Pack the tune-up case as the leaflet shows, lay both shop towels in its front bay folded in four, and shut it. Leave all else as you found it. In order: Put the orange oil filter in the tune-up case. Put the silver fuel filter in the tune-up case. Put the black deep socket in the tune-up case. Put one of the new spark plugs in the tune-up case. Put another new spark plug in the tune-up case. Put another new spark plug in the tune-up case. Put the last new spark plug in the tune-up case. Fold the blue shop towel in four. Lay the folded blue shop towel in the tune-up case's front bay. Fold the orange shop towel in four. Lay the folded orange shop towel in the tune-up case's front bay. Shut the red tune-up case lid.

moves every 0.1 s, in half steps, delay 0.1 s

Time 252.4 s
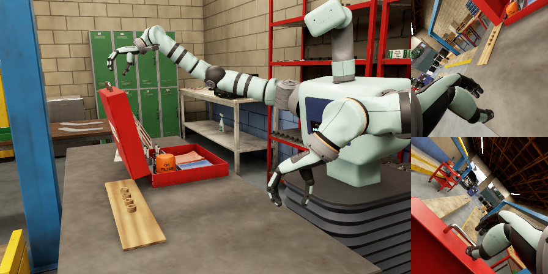C513 R409506570461590483418457463035t513515604i518563605m503563605e510514585 L542570402497600503597503478038t513486605i518435605m503435605e631518373

R486502493
R486504493
R489504494
R497502497
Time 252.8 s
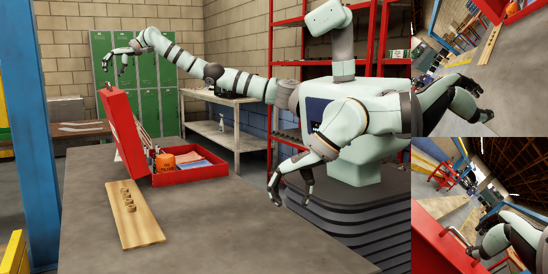C513 R405507568460590483418456463035t513515604i518563605m503563605e508511579 L542570402497600503597503478038t513486605i518435605m503435605e631518373

R502498499
hold
hold
hold
hold
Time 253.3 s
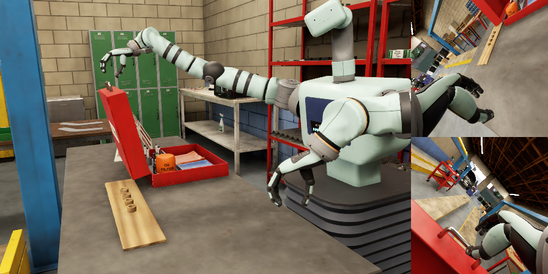C513 R404507568459590484418456463035t513515604i518563605m503563605e508511578 L542570402497600503597503478038t513486605i518435605m503435605e631518373

hold
R506496499
hold
R506498499
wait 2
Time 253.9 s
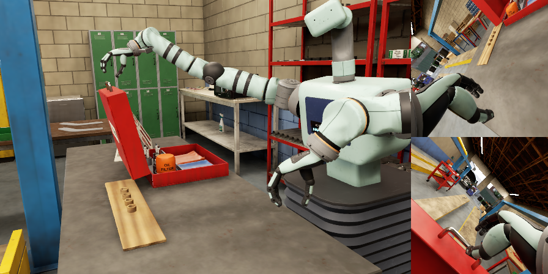C513 R404507567459590484418456463035t513515604i518563605m503563605e508511578 L542570402497600503597503478038t513486605i518435605m503435605e631518373

R502504499
R499510498
R499512498
R499514498
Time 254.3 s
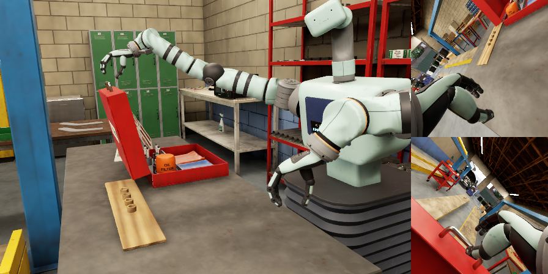C513 R404509567459590484418456463035t513515604i518563605m503563605e508512579 L542570402497600503597503478038t513486605i518435605m503435605e631518373

R499516498
R498514496
R499514498
R499514498
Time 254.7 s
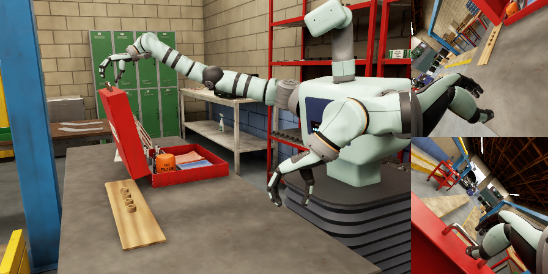C513 R402513567459590484418456463035t513515604i518563605m503563605e507515579 L542570402497600503597503478038t513486605i518435605m503435605e631518373

R499514498
R499512498
R502506499
hold
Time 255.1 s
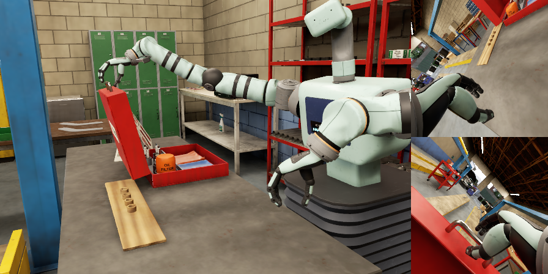C513 R401516566459590484418456463035t513515604i518563605m503563605e507517580 L542570402497600503597503478038t513486605i518435605m503435605e631518373

hold
Rt500503500i500497500m500497500
Rt500505500i500494500m500495500
Rt500505500m500495500
Rt500505500i500494500m500494500
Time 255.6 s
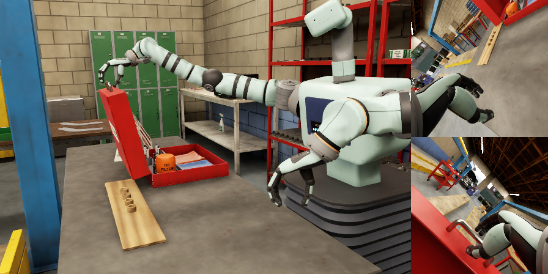C513 R401517566459590484418456463031t513517605i518561606m503561605e507518580 L542570402497600503597503478038t513486605i518435605m503435605e631518373

Rt500504500i500494500m500494500
Rt500504500i500494500m500494500
Rt500504500i500494500m500494500
Rt500504500i500499500m500499500
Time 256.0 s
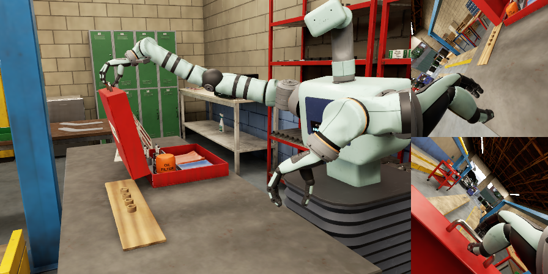C513 R401517566459590484418456463019t513522605i518554606m503554606e507518580 L542570402497600503597503478038t513486605i518435605m503435605e631518373

Rt500505500m500500499
Rt500505500i500500499
Rt500505500
Rt500505500
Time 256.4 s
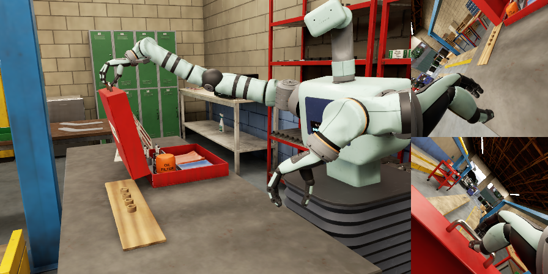C513 R401517566459590484418456463014t513528605i518554606m503554606e507518580 L542570402497600503597503478038t513486605i518435605m503435605e632518374

Rt500505500
R504496500t500505500
Rt500501500
Rt501509496i500493498m500496499
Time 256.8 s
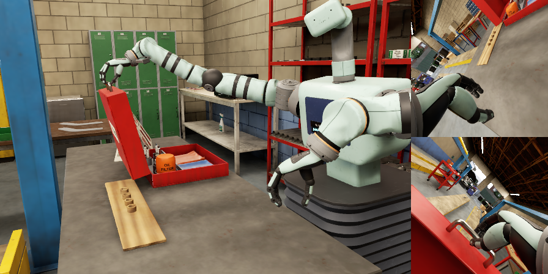C513 R401517566459590484418456463010t513532605i518554605m503554605e507518580 L542570402497600503597503478038t513486605i518435605m503435605e632518373

Rt502518492i499487496m500493498
Rt502523488i499484494m500491496
Rt502522489
Rt502523489
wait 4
R507492501
hold
hold
R510492502
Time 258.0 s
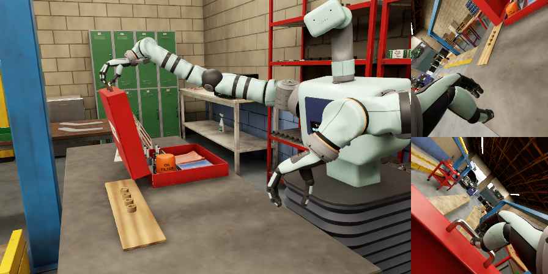C513 R401517566460590484418456463006t513533604i518552605m503552605e507518580 L541570402497600503597503478038t513486605i518435605m503435605e632518374

R515490504
R521488508499500503500
R526486510
R534484513499500503500
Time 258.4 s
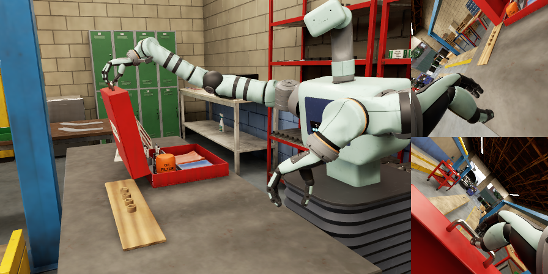C513 R404516567459590484418456463006t513533604i518552605m503552605e508520583 L541570402497600504597503478038t513486605i518435605m503435605e632518374

R540484515497500503500
R547484518498500505500
R554484522498500505500
R559486524497500503500
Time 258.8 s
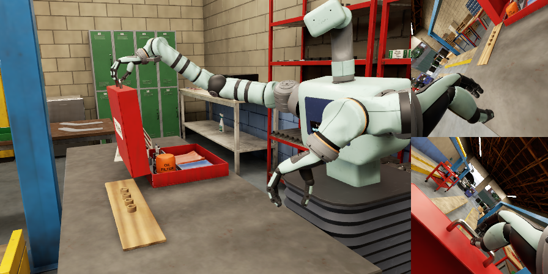C513 R412514570455588483420452464006t513533604i518552605m503552605e512524594 L541570402497600504597503478038t513486605i518435605m503435605e632518374

R561488525497500503500
R560492526497500503500
R560494526497500503500
R560496526497500503500e566482556
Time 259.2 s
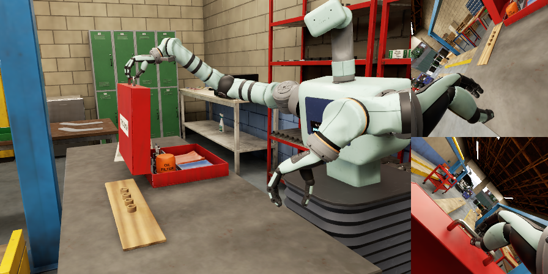C513 R424512575452586482422449465006t513533604i518551605m503552604e523526608 L542570402497600504597503478038t513486605i518435605m503435605e632518374

R560498526497500503500
R557500525497498503500
R555500520497498503500e553496531
R554502518499498503500e528542523
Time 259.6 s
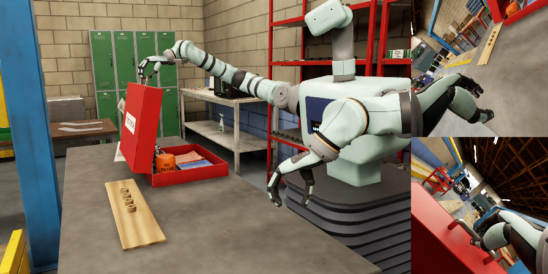C513 R436513580449584480424445465006t513533604i518551605m503552604e539520620 L542570402497600504597503478038t513486605i518435605m503435605e631518373

R555506522497500503500e518568521
R558506523497500503500
R561508524498500505500
R560510522498500505500
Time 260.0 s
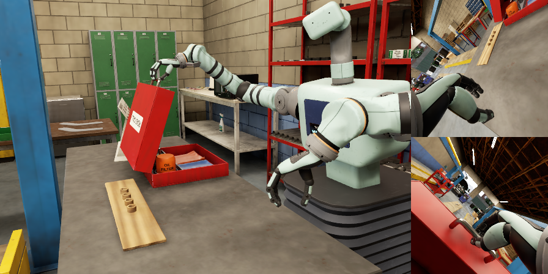C513 R447516584446581479426442466005t513534604i518551605m503552604e544534625 L541570402497600503597503478038t513486605i518435605m503435605e631519374

R560512522499500503500
R560512522497500503500
R557514521498500505500
R555516522498500505500
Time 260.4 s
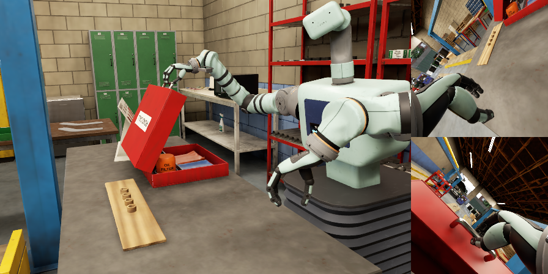C513 R459520589442579477428438468005t513534604i518551605m503552604e550549627 L541570402497600503597503478038t513486605i518435605m503435605e632519374

R557518521
R555520520497500503500
R553522521498500505500
R552524519498498505500
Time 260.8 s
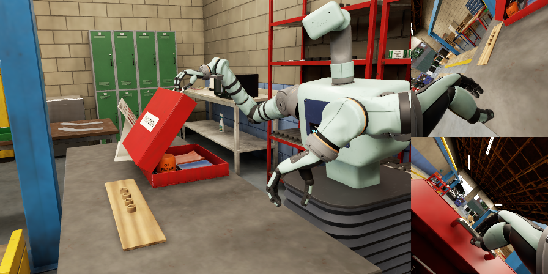C513 R469526593439576476431435469005t513534604i518551605m503552604e558561627 L541570402497600503597503478038t513486605i518435605m503435605e632519374

R552526519498498505500
R549526518
R547528517497500503500
R543526514498500505500
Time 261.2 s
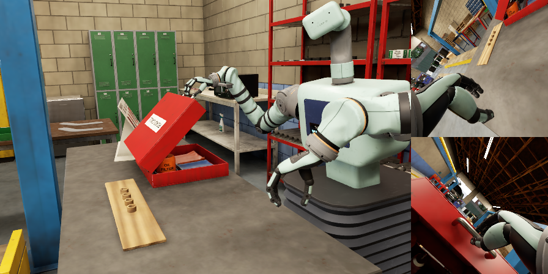C513 R478534597437573475433432469004t513534604i518550605m503551604e568573625 L541570402498600503597503478038t513486605i518435605m503435605e632519374

R539522514
R533516512499500503500
R528512509
R523506507
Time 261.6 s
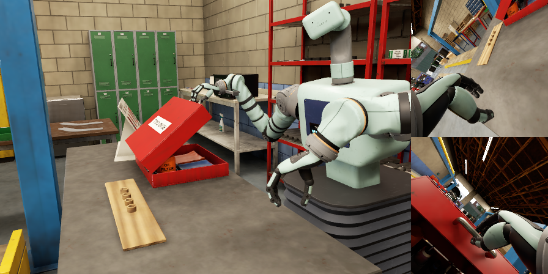C513 R485540599434571475435430470004t513535604i518550605m503551604e575582620 L541570402498600503597503478038t513486605i518435605m503435605e632519374

R518500505498498501500t501521489m501494498
R514496502
hold
R510490502
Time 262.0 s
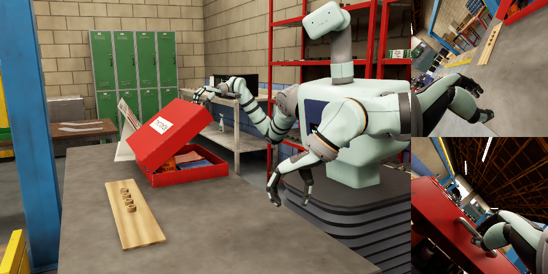C513 R486542600434571474436429470003t513535603i518551605m503552605e578585619 L541570402498600503597503478038t513486605i518435605m503435605e632519374

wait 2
R512490501
R512494503
R515498504499500503500
R519502505t500519491i499486495
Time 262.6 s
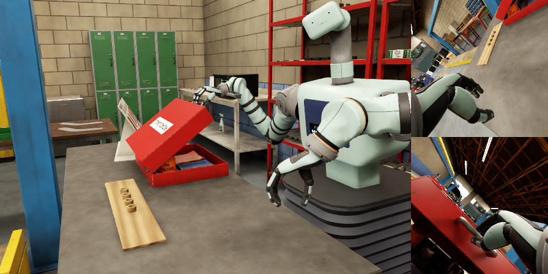C513 R486543600435571474436430470003t513536603i518551605m504551605e578585618 L541570402498600503597503478038t513486605i518435605m503435605e632519374

R521506508499500503500e511518480
R524510509499500503500e514522476
R526516510499500503500e521524478
R529522511500500504500e526526475
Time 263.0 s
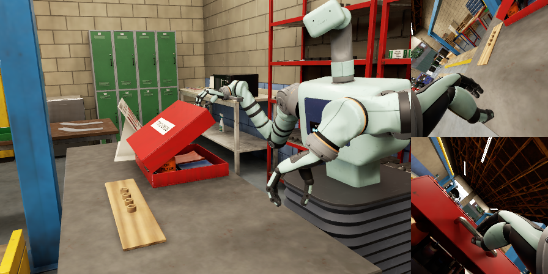C513 R489546601433569474437428471003t513536603i517551605m504551605e581589614 L541570402498600504597503478038t513486605i518435605m503435605e632518374

R531526510498500505500e527528471
R532528512
R532530512499500503500
R529530511498500505500
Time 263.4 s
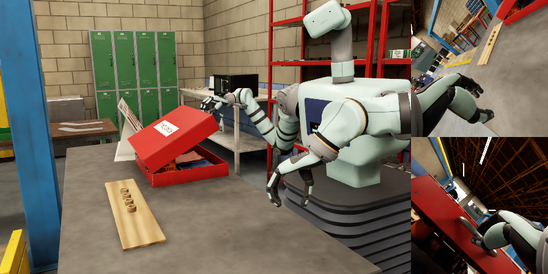C513 R494554603431567473439426472002t512536603i517550605m504551605e587596607 L541570402498600503597503478038t513486605i518435605m503435605e631518373

R529530511
R526532510497498503500
R526534510e516522458
R526534510500500504500e514520457
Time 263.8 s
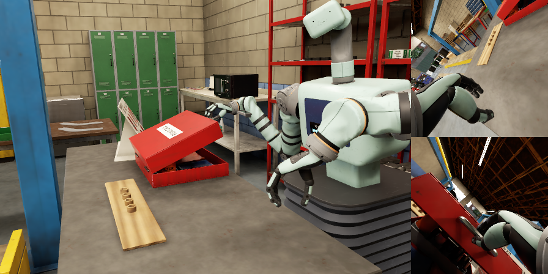C513 R498562604429565472441424473001t512537603i517550605m504551605e592601599 L541570402497600503597503478038t513486605i518435605m503435605e632518374

R524534509498500505500e516518462
R521534508497500503500
R521534508497500503500
R519536509498500505500t502516492i500485494m500494497
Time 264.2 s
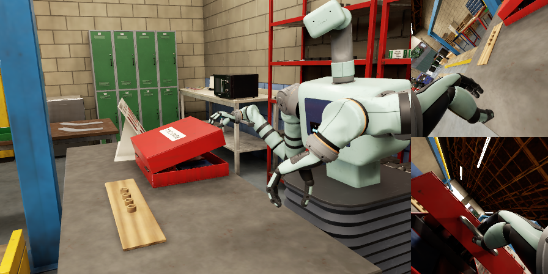C513 R501571606427562471443422474000t512538603i517550605m504551605e595605589 L541570402498600504597503478038t513486605i518435605m503435605e631518373

R518536507
R516534506499498503500
R514532507499498503500
R513528505499500503500e499508474
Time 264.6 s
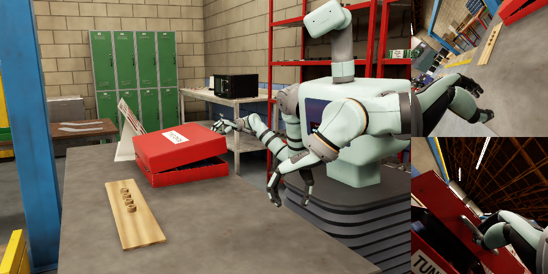C513 R504580607426560471446420474000t513539602i518550605m503550604e597608582 L541570402497600503597503478038t513486605i518435605m503435605e631518373

R513522505499500503500
R511516504499500503500
R511510504499500503500
R511506504
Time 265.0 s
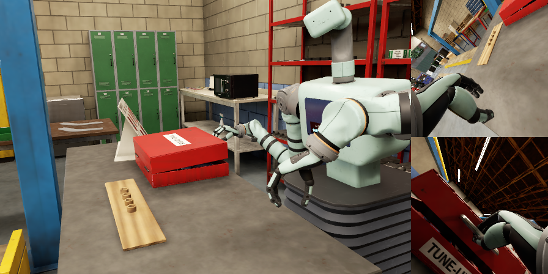C513 R505586607424558470447419475000t513539602i518550605m503550604e597609577 L541570402497600504597503478038t513486605i518435605m503435605e631518373

hold
R508496503
hold
Ri499485493m500494498
hold
R510498502
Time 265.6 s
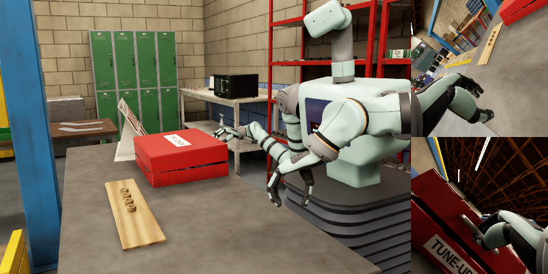C513 R505588607424558470448419475000t513539602i518550605m503549604e597609577 L541570402497600504597503478038t513486605i518435605m503435605e631518373

R511502504
R511504504
R512504503
R511504504
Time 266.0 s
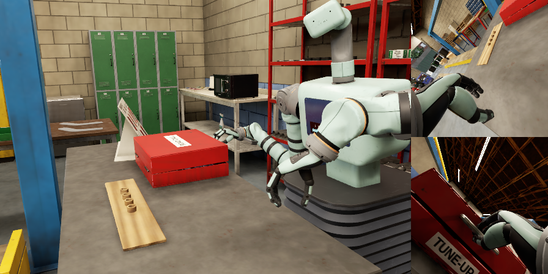C513 R505589607424558470447419475000t513539602i519549604m503548604e597609576 L541570402497600504597503478038t513486605i518435605m503435605e631518373

R511504504
R510502502
R510500502
R511500504t501513494i497484493
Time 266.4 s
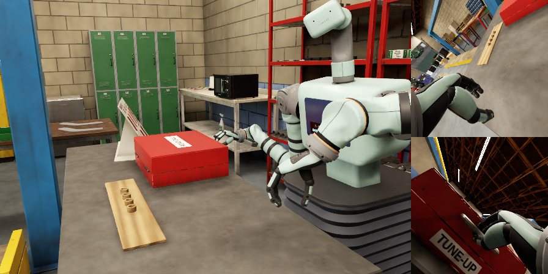C513 R505591607424558470448419475000t513540602i519549604m503548604e597609575 L541570402497600504597503478038t513486605i518435605m503435605e631518373

hold
Rt501511495m501495497
hold
Rt503510496
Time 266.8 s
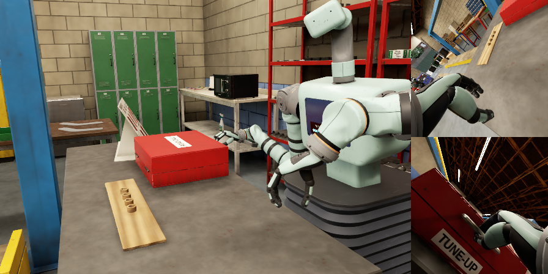C513 R505591607424558470448419475000t512542601i515550604m503548604e598609575 L541570401497600504597503478038t513486605i518435605m503435605e631518373

R507500506t501505498i502492497m500498499
Rt500499500i501500500m499500500
Ri500501500m499501500
Rt500498500i499500500m500501500
R506498504t500497500i499500499m500501499
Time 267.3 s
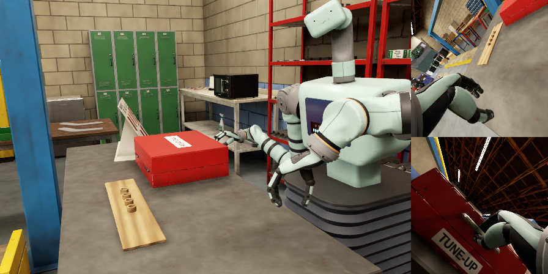C513 R506592607424558470448419475000t512541602i516554605m503550605e598609575 L542570402497600504597503478038t513486605i518435605m503435605e631518373

Rt500496500i499501499m500502499
Rt500484502i500508500m500509500
Rt500480503i501513500m501512500
Rt501482502i503514500m501513499
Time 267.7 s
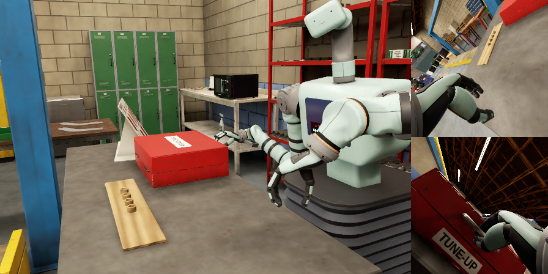C513 R506592607424558471448419475009t512535602i514558605m503555605e598609575 L542570402497600504597503478038t513486605i518435605m503435605e631518373

Rt501489501i503505500m501507500
Ri502498500m500500501
Rt500497500i501494500m500497501
Ri500495500
